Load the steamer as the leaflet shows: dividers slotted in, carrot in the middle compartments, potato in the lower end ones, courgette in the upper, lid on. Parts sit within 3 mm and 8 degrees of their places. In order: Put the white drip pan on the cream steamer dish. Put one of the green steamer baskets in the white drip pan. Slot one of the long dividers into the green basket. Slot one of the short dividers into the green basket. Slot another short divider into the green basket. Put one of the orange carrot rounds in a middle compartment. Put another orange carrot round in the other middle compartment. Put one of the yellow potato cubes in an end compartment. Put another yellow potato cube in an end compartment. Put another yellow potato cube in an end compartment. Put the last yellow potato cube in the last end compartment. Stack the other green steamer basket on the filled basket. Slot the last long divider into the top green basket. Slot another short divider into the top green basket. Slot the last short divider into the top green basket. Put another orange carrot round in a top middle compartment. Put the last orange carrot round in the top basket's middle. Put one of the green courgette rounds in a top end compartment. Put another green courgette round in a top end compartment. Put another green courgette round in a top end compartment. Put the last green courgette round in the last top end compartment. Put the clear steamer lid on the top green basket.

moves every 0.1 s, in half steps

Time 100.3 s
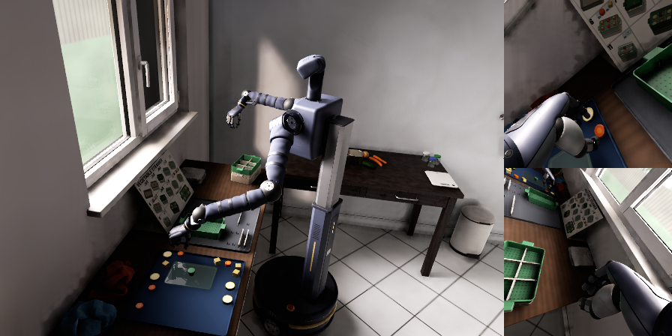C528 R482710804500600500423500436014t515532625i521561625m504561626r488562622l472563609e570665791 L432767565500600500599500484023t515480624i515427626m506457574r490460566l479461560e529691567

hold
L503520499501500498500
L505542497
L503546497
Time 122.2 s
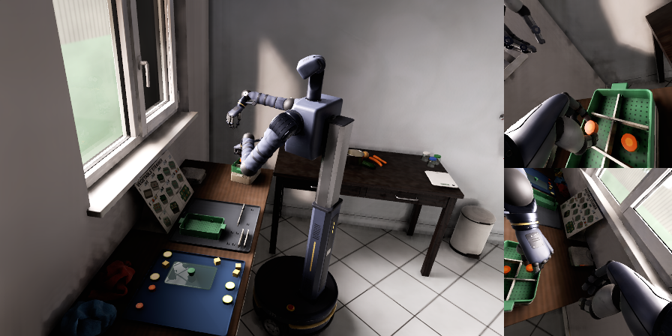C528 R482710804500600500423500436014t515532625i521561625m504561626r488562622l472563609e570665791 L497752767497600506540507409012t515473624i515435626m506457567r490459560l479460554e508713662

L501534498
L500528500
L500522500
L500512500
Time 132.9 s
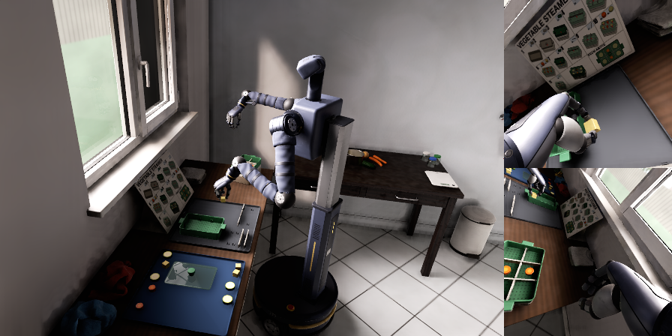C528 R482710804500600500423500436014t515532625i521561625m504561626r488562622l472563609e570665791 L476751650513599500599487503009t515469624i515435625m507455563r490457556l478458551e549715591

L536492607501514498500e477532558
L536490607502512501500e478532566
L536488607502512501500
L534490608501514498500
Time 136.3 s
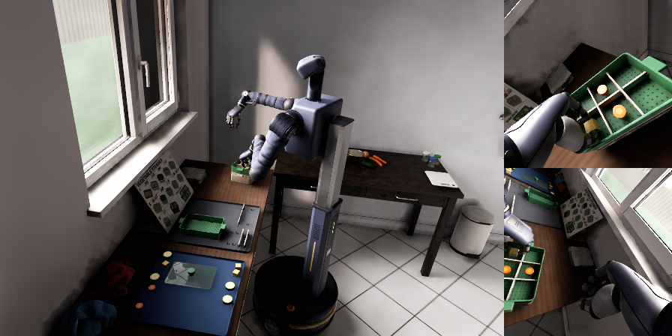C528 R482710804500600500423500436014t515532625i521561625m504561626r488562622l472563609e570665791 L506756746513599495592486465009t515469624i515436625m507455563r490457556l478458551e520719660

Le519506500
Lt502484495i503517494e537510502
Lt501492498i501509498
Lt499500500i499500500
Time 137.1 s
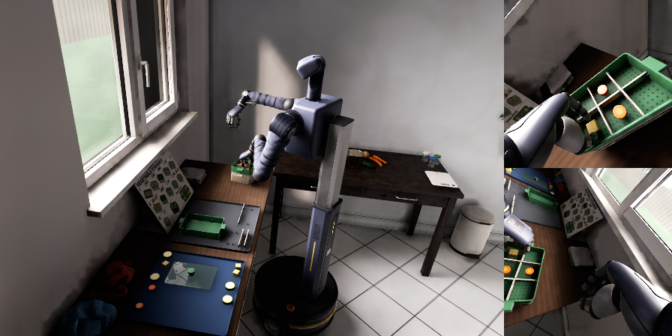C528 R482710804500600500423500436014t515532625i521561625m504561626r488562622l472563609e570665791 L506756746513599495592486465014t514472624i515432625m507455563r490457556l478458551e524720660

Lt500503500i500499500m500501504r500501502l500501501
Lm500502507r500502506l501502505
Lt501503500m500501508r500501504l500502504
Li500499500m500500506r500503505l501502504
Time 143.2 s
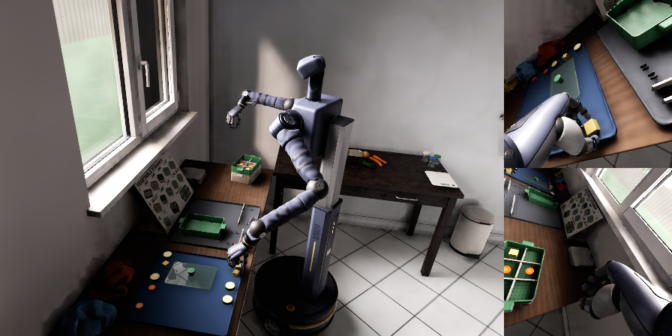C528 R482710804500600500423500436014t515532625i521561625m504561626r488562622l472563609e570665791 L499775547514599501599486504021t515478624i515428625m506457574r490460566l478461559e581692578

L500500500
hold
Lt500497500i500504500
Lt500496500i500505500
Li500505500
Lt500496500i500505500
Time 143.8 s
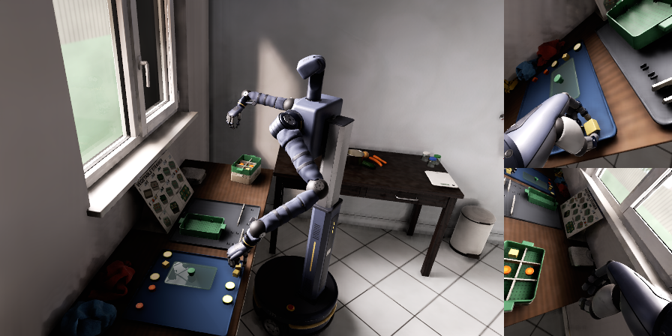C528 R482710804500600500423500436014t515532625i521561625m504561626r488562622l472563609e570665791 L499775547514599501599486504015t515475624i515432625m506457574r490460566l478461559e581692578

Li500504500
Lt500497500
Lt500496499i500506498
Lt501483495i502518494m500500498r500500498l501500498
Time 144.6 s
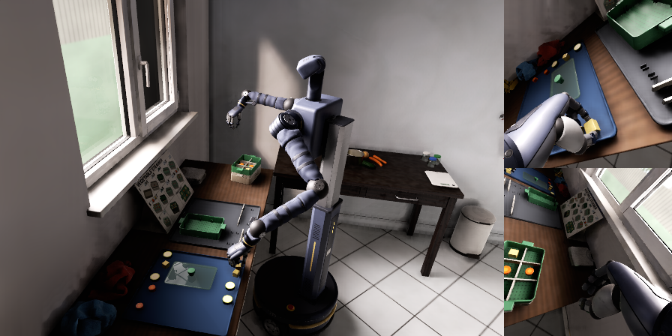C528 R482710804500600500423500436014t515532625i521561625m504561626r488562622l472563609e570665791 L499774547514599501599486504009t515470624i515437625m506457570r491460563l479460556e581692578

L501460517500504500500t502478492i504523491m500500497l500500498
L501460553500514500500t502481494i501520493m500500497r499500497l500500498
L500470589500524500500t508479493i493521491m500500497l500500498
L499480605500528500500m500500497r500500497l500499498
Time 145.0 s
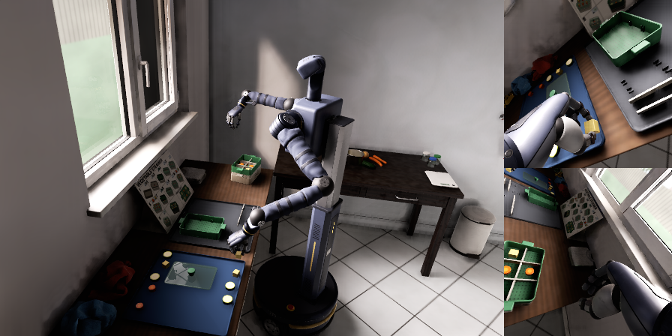C528 R482710804500600500423500436014t515532625i521561625m504561626r488562622l472563609e570665791 L499767561514599498599486492008t513470623i518437626m506457566r490460560l479460554e586688578

L494484608500530500500t508484495i500518493m500500497r500499497l500499498
L494484606503530499500t505488497i499514495l500499498
L498484602503530499500t503491498i499510497m500499498
L499484603500530500500t500493499i500508498r500499499l500499499
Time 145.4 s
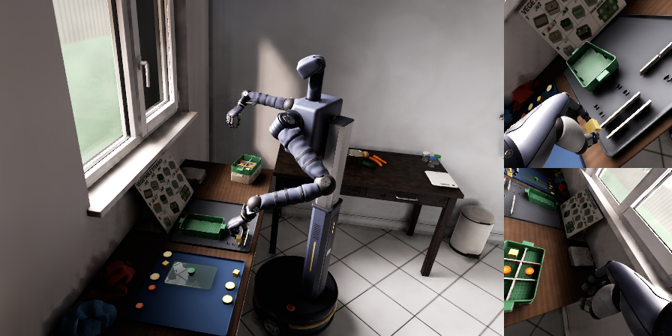C528 R482710804500600500423500436014t515532625i521561625m504561626r488562622l472563609e570665791 L498763584513599495594486469010t518472624i515437625m506456563r490459557l478459552e589688580

L498486607500530500500t499494499i501506499e499514510
L498486609502530501500i501505499m500499500r500498500e492520510
L496486608503530499500t499495499m500500501l500500501e485522508
L496486608503530499500t499497499i500504499m500500502r500500501e477526505
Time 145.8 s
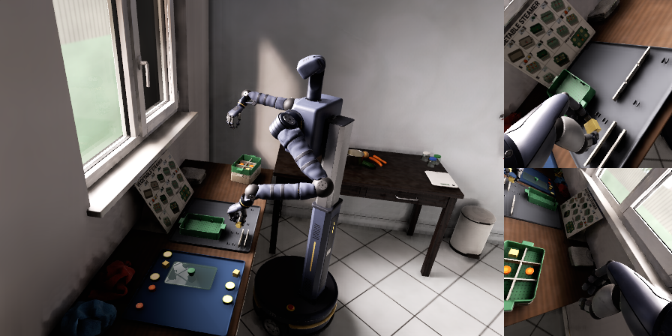C528 R482710804500600500423500436014t515532625i521561625m504561626r488562622l472563609e570665791 L497760608512599492584486448011t517472624i515437626m506455563r490457557l478458552e587692582

L496484606500530500500t499498499i500503499m500501503r500501502l501501502
L496482606500528500500t499499499i500502499m500500504r500501503l501501503
L494482608502528501500t499497499i500503499m500500504r500501503l501501503e449530496
L496482608502530501500t500493499i501507498e439534499
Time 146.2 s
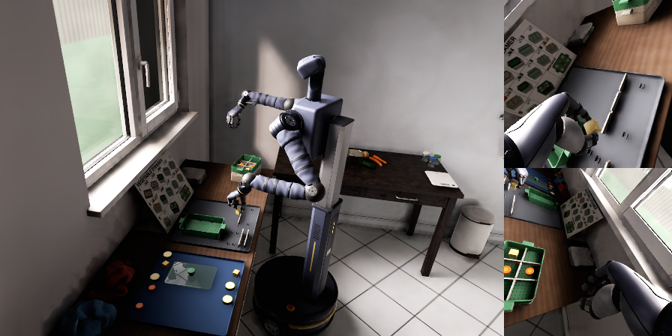C528 R482710804500600500423500436014t515532625i521561625m504561626r488562622l472563609e570665791 L496757632509599490571486431012t516472624i515436625m506456568r490459560l479460555e579699583

L496482608500530500500t501487497i502512496m499500500r499500500l500500499e437546513
L496482608501530498500t502480494i504520493m500500498r499499498e423546515
L498482609501530498500m500500497l500500498e416546518
L496484606500530500500m500500497r500499497l500499498
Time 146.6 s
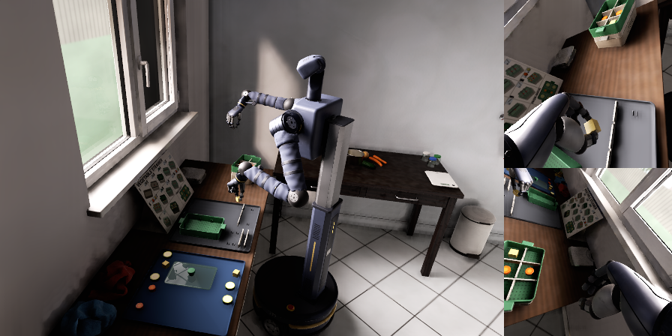C528 R482710804500600500423500436014t515532625i521561625m504561626r488562622l472563609e570665791 L495753653508599488555485418009t516471624i517437625m506456566r490458559l478459553e563709586

L493484605502530501500m500500497l500499498
L494482608503530499500t501482495i501518494m500499498r500499498
L496482608501530498500t501483495
L499482609500528500500i501517494m500499499r500499499l500500499e426538583
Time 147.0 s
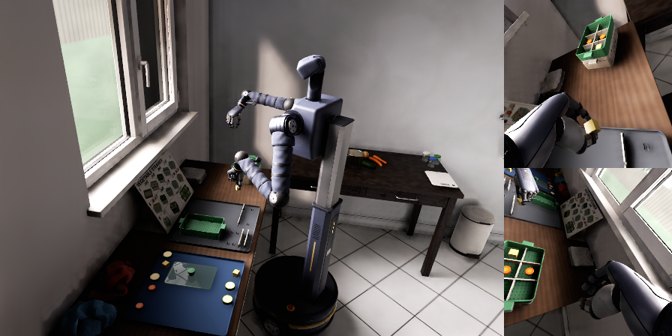C528 R482710804500600500423500436014t515532625i521561625m504561626r488562622l472563609e570665791 L494749679504599486533485407010t516470624i516437625m506455563r490457557l478458552e543719599

L501484610502528501500t502486496i502515495e437530589
L499486609503530499500t501489497i502512496e436522591
L498488609503530499500t501491498i502510497e437514595
L496490606502530501500t500493498i501509497e443506595
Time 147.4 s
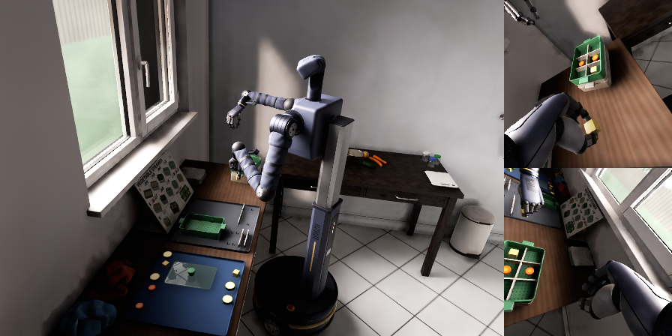C528 R482710804500600500423500436014t515532625i521561625m504561626r488562622l472563609e570665791 L493747700502599486514486402010t516471624i516437625m506455563r490457556l478459551e529724619

L496490606502530501500i501508498e442496592
L496490606500530500500e429482582
L496492606501530498500t501490497i502510497e418470576
L494494606503530499500t501488497i502513496e413460570
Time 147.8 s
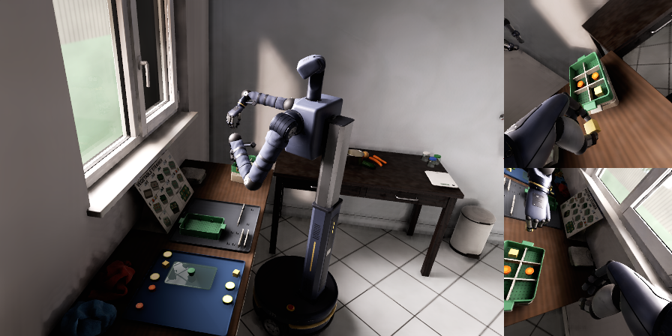C528 R482710804500600500423500436014t515532625i521561625m504561626r488562622l472563609e570665791 L492745724499599485490485402011t516471624i516437625m506455563r490457556l478459551e513720638

L494496601503528499500t501488497e414450568
L495498597503528499500t501486496i502514495e422442569
L497502592503526499500i502515495e446446573
L497508566502518501500e477466558
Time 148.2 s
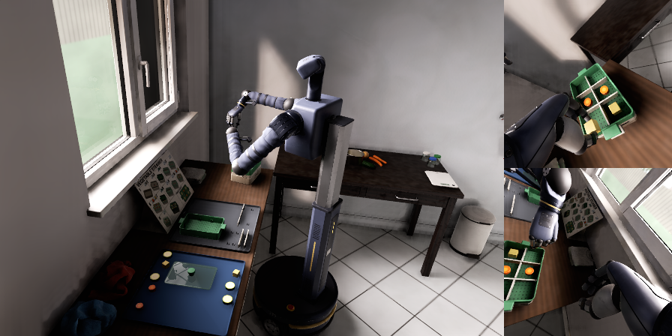C528 R482710804500600500423500436014t515532625i521561625m504561626r488562622l472563609e570665791 L491745746496599485469485406010t516471624i516437625m506455563r490457556l478459551e497708655

L499510540502510501500t501485495
L503508518t501484495i502515495
L502502507503502499500
Li503516495
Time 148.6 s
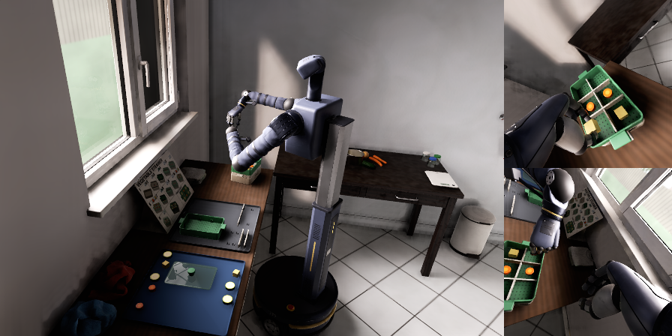C528 R482710804500600500423500436014t515532625i521561625m504561626r488562622l472563609e570665791 L491746752495599486464485408010t516471624i515437625m506455563r490457556l478459551e496706660

hold
L499502502
L501502503
L502500501
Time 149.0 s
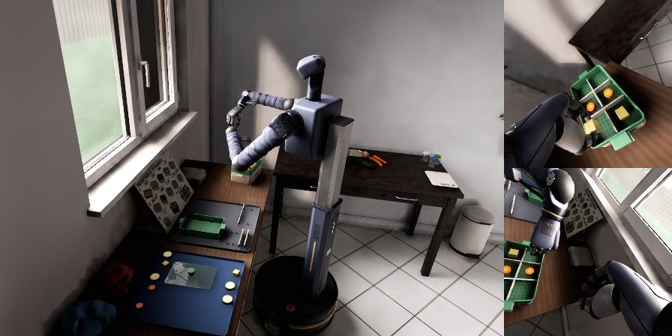C528 R482710804500600500423500436014t515532625i521561625m504561626r488562622l472563609e570665791 L491746752495599487464486408010t516471624i516437625m506455563r490457556l478459551e496706661

Lt501486496i502515495
hold
hold
L501514503502498501500i501514496
L503530505502496501500
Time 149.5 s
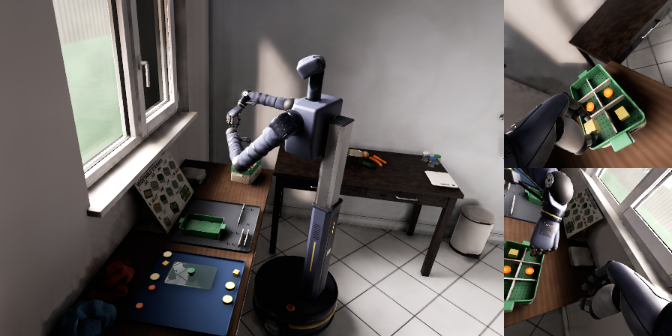C528 R482710804500600500423500436014t515532625i521561625m504561626r488562622l472563609e570665791 L491749752495599487465486407010t516471624i515437625m506455563r490457556l478459551e497707660

L503536503t501487497
L502532501
L502526501t501489497i502512496
L502518501t501491498i502510497
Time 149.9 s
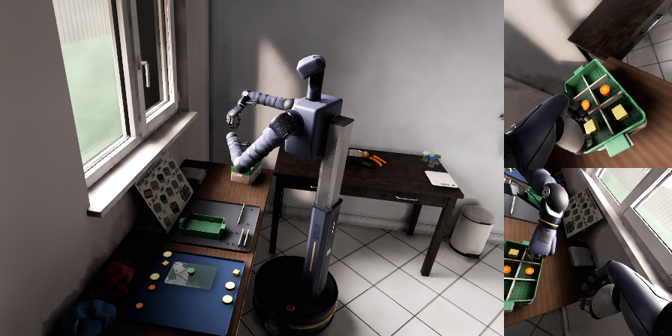C528 R482710804500600500423500436014t515532625i521561625m504561626r488562622l472563609e570665791 L491755753495599487466486407010t516471624i515437625m506455563r490457556l478459551e499708660

L500510500t500493498i501508497
L500504500t500494499i501507498
hold
Lt501490497i502510497
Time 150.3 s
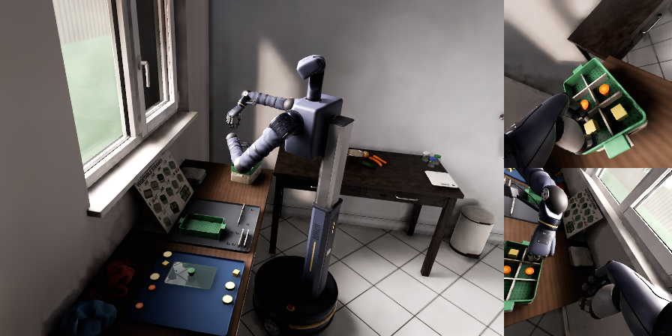C528 R482710804500600500423500436014t515532625i521561625m504561626r488562622l472563609e570665791 L491756753495599487466486407011t515472624i515437625m506455563r490457556l478459551e499708660

L500500500t501487496i502512496
Li502513496
Lt501486496i502514496
Lt501484496i502517495
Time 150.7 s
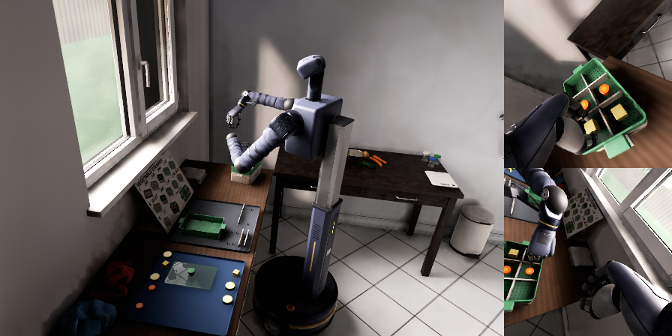C528 R482710804500600500423500436014t515532625i521561625m504561626r488562622l472563609e570665791 L491756753495599487466486407010t516471624i516437625m506455563r490457556l478459551e499708661

Lt501487497i502513496
Lt500496499i501504499
Lt500501500i500499500
Lt500502500i500498500
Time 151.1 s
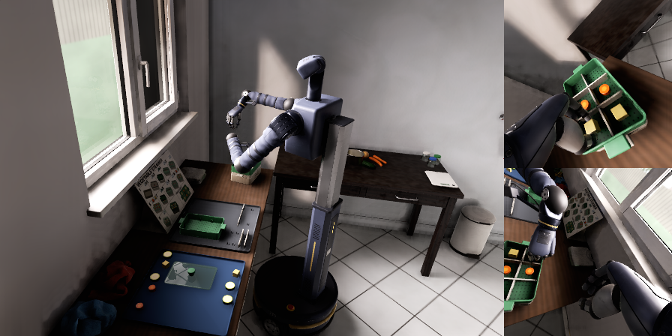C528 R482710804500600500423500436014t515532625i521561625m504561626r488562622l472563609e570665791 L491756753495599487466486407012t515472624i515436626m506455563r490457556l478459551e499708661

Lt500503500i500497500
Lt500503500
Li500498500
Li500497500m500501504r500502503l501501503
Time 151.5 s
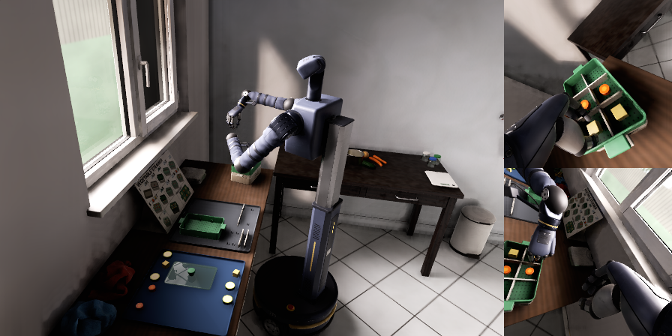C528 R482710804500600500423500436014t515532625i521561625m504561626r488562622l472563609e570665791 L491756753495599487466486407016t515475624i516434625m506455563r490457556l478459551e499708661

hold
hold
Lr500500501
Li499497500
L502496501
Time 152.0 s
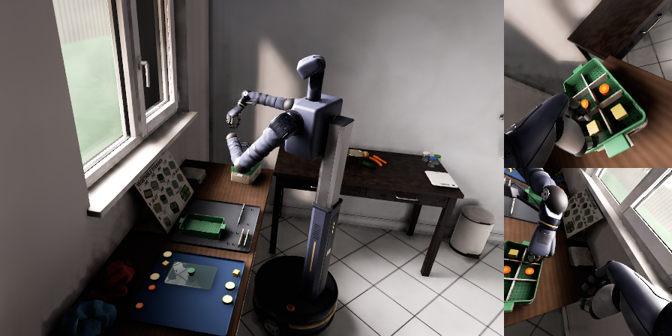C528 R482710804500600500423500436014t515532625i521561625m504561626r488562622l472563609e570665791 L491756753495599487466486407017t515475624i515432625m506456567r490459559l478460554e499708660

L502474501
L499452496500498500500
L488454466500486500500i500501500m500500502r500500502l500500502
L477470436503474499500i500501500m500502504r500501504l501502503
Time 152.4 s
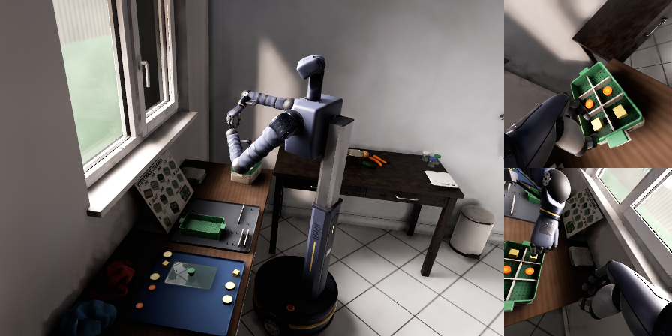C528 R482710805500600500423500436014t515532625i521561625m504561626r488562622l472563609e570665791 L490748748496599487473487405018t515475624i515430625m506456567r490459560l478460555e497708657

L470490414504466499500t500501500m500501504r500501505
L466502406503464499500m500501504r500501504l500501504
L466508406503462499500l500500502
L467508409504462499500m500500502r500500502
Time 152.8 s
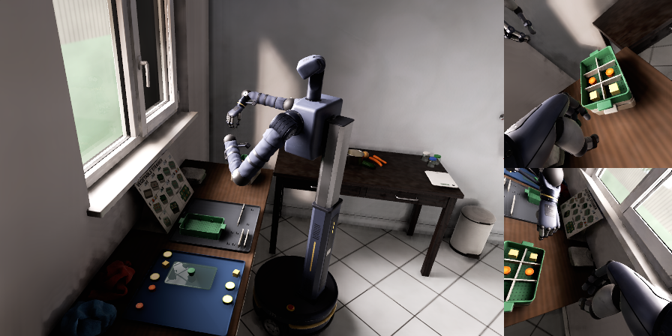C528 R482710804500600500423500436014t515532625i521561625m504561626r488562622l472563609e570665791 L483748728500600491500491400017t515476624i515430625m506458572r490460565l478461559e498713636

L468508407504462499500m500499502l500500501
L466506406502462501500
L466508406502464501500
L465510408504464501500m500499501
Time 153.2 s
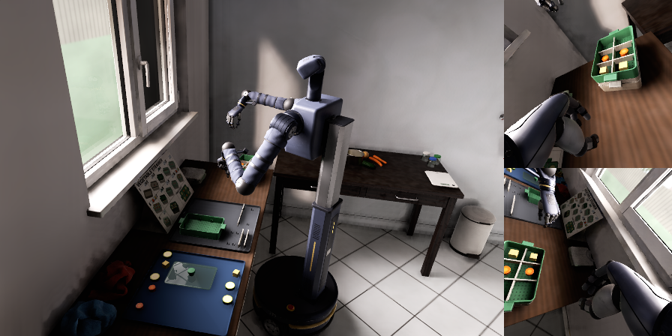C528 R482710804500600500423500436014t515532625i521561625m504561626r488562622l472563609e570665791 L475749707502600494529494404018t515476624i515430625m506457573r490460566l478461559e503714615

L466510406504462501500
L468510407502462501500m500500501e542492425
L469508410501462503500
L470508412503462503500
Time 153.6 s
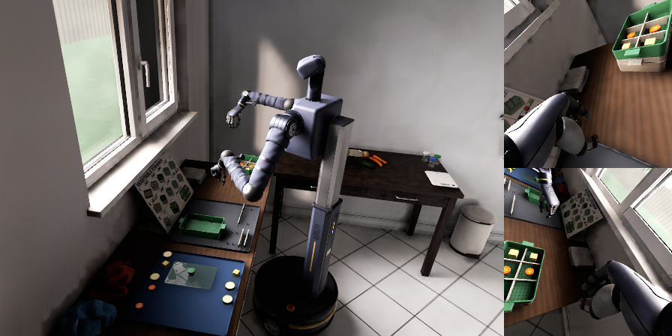C528 R482710804500600500423500436014t515532625i521561625m504561626r488562622l472563609e570665791 L468751687502600497555497417018t515476624i515430625m506457574r490460566l478461559e512712598

L469508410503462503500
L466508405501462503500
L467508403501464503500
L469510403501464503500
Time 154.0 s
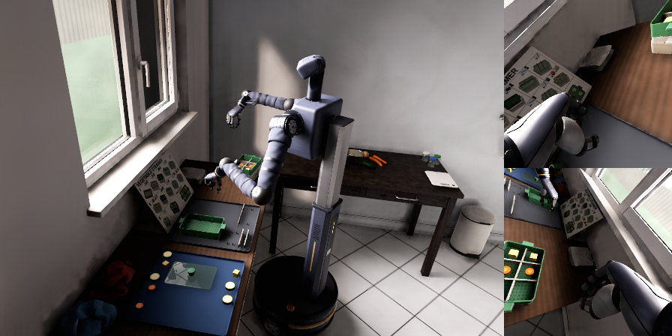C528 R482710804500600500423500436014t515532625i521561625m504561626r488562622l472563609e570665791 L461753666501600500577499436018t515476624i515430625m506457574r490460566l478461559e522707585

L470508406501462504500
L472508406501462504500
L472506406501462504500
L470506408501462504500
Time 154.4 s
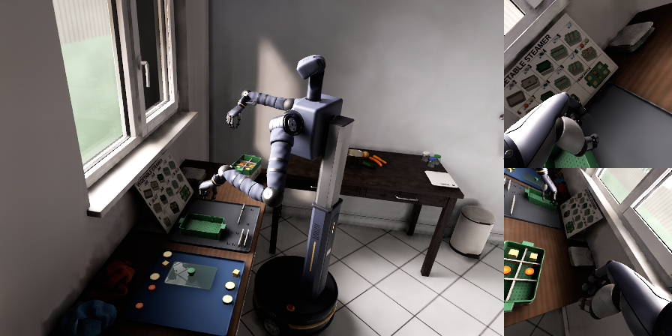C528 R482710804500600500423500436014t515532625i521561625m504561626r488562622l472563609e570665791 L454754645497600501592503460018t515476624i515430625m506457574r490460566l478461559e534705578

L470508408501462504500
L469510410501462504500
L469508410501462504500
L468506407499462504500
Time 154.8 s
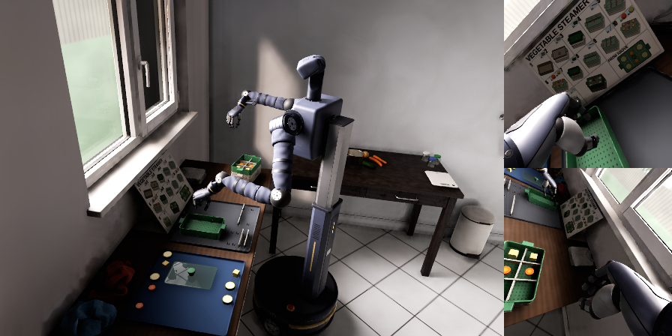C528 R482710804500600500423500436014t515532625i521561625m504561626r488562622l472563609e570665791 L448756628494600501599506485018t515476624i515430625m506457574r490460566l478461559e542705578

L468506405499462504500
L466506406499462504500
L466508406499462504500
L468508407499462504500
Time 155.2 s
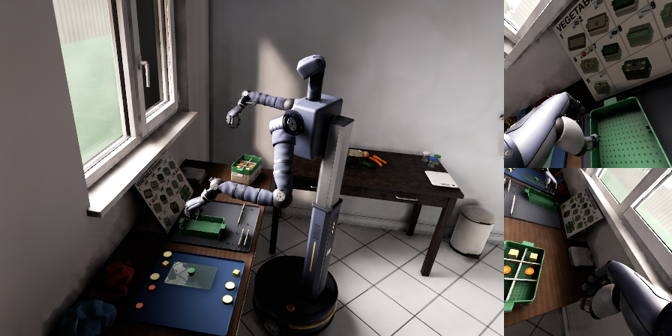C528 R482710804500600500423500436014t515532625i521561625m504561626r488562622l472563609e570665791 L440758604492600499598508518018t515476624i515430625m506457574r490460566l478461559e544708581

L469508410499462504500
L469506410496462505500
L469506410496462505500
L469508410499462504500e470508515
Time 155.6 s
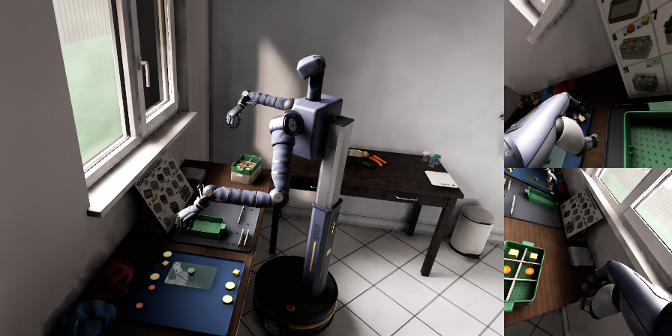C528 R482710804500600500423500436014t515532625i521561625m504561626r488562622l472563609e570665791 L434759586490599495590511542018t515476624i515430625m506457574r490460566l478461559e541711585

L470508408497462503500e463504511
L468506407496462505500
L470506408496462505500
L469508410495462503500
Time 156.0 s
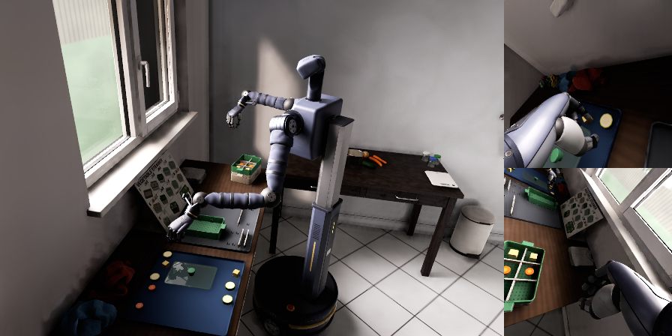C528 R482710804500600500423500436014t515532625i521561625m504561626r488562622l472563609e570665791 L427761563489599491572514568018t515476624i515430625m506457574r490460566l478461559e532712588

L469510416495464503500
L469512422495466503500
L477516442497474501500
L484514465497484501500
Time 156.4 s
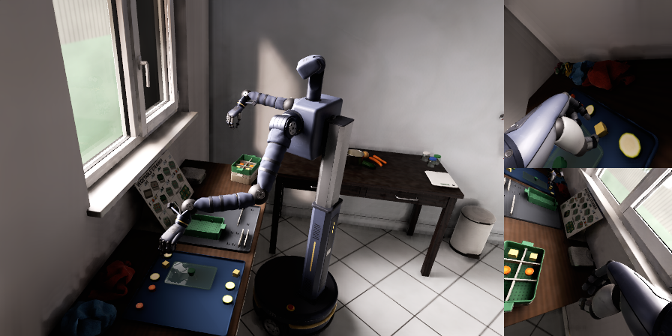C528 R482710804500600500423500436014t515532625i521561625m504561626r488562622l472563609e570665791 L421765548491599487555516582018t515476624i515430625m506457574r490460566l478461559e519710591

L491508482
hold
hold
L498500499
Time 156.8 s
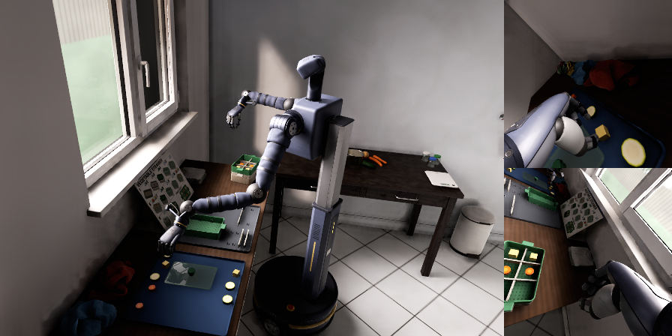C528 R482710804500600500423500436014t515532625i521561625m504561626r488562622l472563609e570665791 L420765546491599486553517583018t515476624i515430625m506457574r490460566l478461559e516710592

hold
hold
L500498500
L502498501500498500500
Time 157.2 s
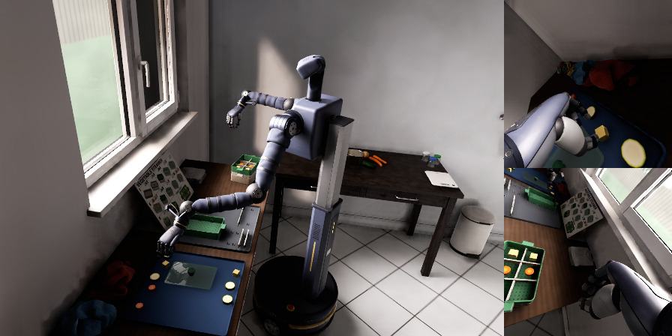C528 R482710804500600500423500436014t515532625i521561625m504561626r488562622l472563609e570665791 L420765546491598485553517583018t515476624i515430625m506457574r490460566l478461559e516710592

hold
hold
L499520502500504500500t500502500i500498500
L497540501500506500500
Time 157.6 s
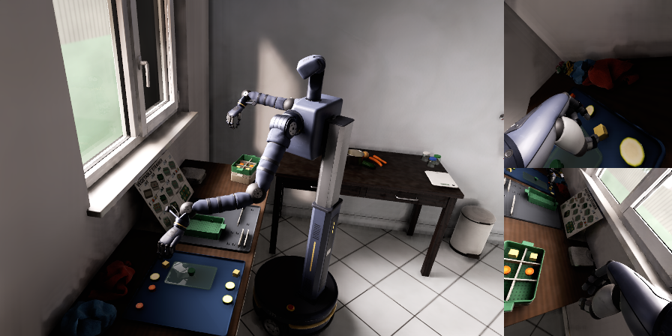C528 R482710804500600500423500436014t515532625i521561625m504561626r488562622l472563609e570665791 L420768546491599486554517582019t515477624i515429625m506457574r490460566l478461559e516710592

L499544502
L499534502
L499520502
hold
